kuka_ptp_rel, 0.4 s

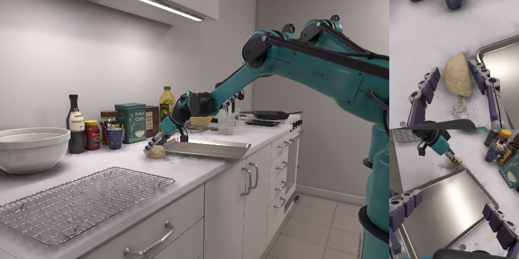R joints 36 57 106 48 94 -94, 703 -439 194, 37 64 -67, 86 -50 0, 116. L joints -30 72 115 -27 56 43, 838 -177 40, 67 5 -74, 8 -100 0, 63. Torso joints 220. Camera 125 666 308, 52 -84 -17, -85 -53 1

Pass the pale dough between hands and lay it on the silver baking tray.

R: PTP_REL {A1 0.00, A2 -0.05, A3 0.02, A4 0.00, A5 -0.01, A6 -0.01}
L: PTP_REL {A1 -0.07, A2 0.97, A3 0.49, A4 -0.04, A5 0.02, A6 0.08}
